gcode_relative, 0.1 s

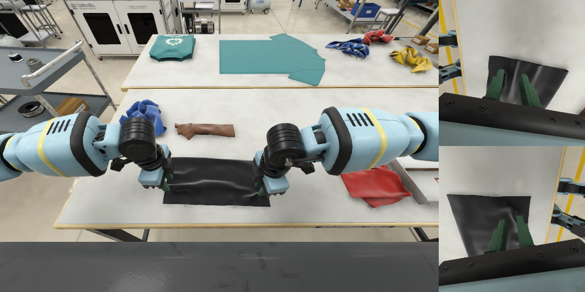R 380 -124 874, 0 5 -100, -98 -18 -1, 20. L 400 162 873, 0 -6 -100, 100 -4 0, 30. Base. Head 0 52. Camera 161 0 1360, 62 0 -79, 0 -100 0

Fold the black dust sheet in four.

T1 G91 G1 X4.1 Y2.6 Z3.0 A0.1 B0.4 C3.1 S21.0
T2 G91 G1 X-1.9 Y-2.4 Z2.0 A-0.1 B-0.1 C4.1 S29.8
